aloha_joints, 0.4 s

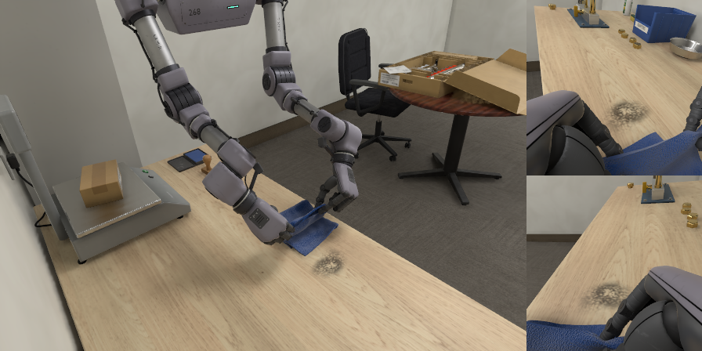R joints 19 -8 64 29 -55 3, 551 -65 65, -17 61 -78, 98 6 -17, 2, tips 16 29 124, 20 47 124, 5 45 63, -12 42 57, -28 39 51. L joints 14 -10 70 27 -54 6, 532 55 65, -13 -64 -76, -99 0 17, 2, tips 15 -27 124, 20 -46 124, 5 -43 64, -12 -41 57, -27 -39 52. Torso joints 718. Base. Camera 1152 -436 649, -77 39 -51, 49 87 -7
[0.240, -0.172, 1.228, 0.473, -0.948, 0.108, 0.02, 0.015, -0.027, 0.124, 0.020, -0.046, 0.124, 0.005, -0.043, 0.064, -0.012, -0.041, 0.057, -0.027, -0.039, 0.052, 0.329, -0.144, 1.124, 0.499, -0.968, 0.045, 0.02, 0.016, 0.029, 0.124, 0.020, 0.047, 0.124, 0.005, 0.045, 0.063, -0.012, 0.042, 0.057, -0.028, 0.039, 0.051, 0.718, 0.000, 0.000, 0.000]

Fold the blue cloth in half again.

[0.081, -0.197, 1.512, 0.458, -1.068, 0.099, 0.00, 0.015, -0.039, 0.122, 0.019, -0.037, 0.120, 0.005, -0.044, 0.063, -0.012, -0.042, 0.056, -0.027, -0.040, 0.051, 0.185, -0.168, 1.423, 0.479, -1.114, 0.051, 0.00, 0.016, 0.040, 0.121, 0.020, 0.037, 0.120, 0.005, 0.045, 0.063, -0.012, 0.042, 0.056, -0.027, 0.040, 0.051, 0.718, 0.000, 0.000, 0.000]
